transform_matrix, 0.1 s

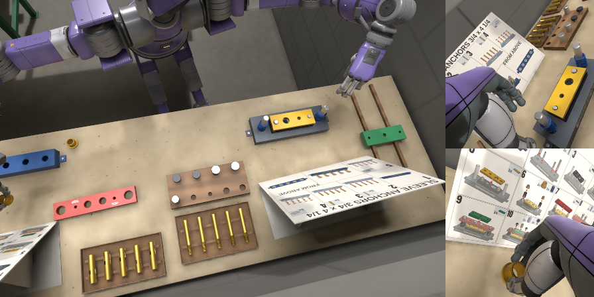R 403 -645 95, 0 0 -100, 77 -64 0, 21, tips 15 26 124, 24 63 125, 7 63 126, -10 43 57. L 504 439 209, 0 0 -100, -71 71 -1, 50, tips 15 -14 124, 24 -79 125, 6 -79 125, -10 -40 66. Base. Camera 748 -120 920, -27 16 -95, 41 91 4
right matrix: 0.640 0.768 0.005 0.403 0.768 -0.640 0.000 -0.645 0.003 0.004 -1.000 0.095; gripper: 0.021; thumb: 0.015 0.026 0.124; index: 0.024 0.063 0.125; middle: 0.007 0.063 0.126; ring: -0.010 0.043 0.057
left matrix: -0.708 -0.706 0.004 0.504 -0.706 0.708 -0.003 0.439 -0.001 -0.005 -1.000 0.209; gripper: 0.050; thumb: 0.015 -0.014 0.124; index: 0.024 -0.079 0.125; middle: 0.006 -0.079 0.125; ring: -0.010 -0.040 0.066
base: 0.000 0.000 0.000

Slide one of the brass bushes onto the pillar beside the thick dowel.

right matrix: 0.613 0.790 0.005 0.405 0.790 -0.613 0.000 -0.624 0.003 0.004 -1.000 0.126; gripper: 0.007; thumb: 0.015 0.037 0.122; index: 0.023 0.058 0.124; middle: 0.006 0.058 0.124; ring: -0.010 0.043 0.056
left matrix: -0.708 -0.706 0.002 0.504 -0.706 0.708 -0.003 0.439 0.001 -0.003 -1.000 0.209; thumb: 0.015 -0.015 0.124; ring: -0.010 -0.040 0.065
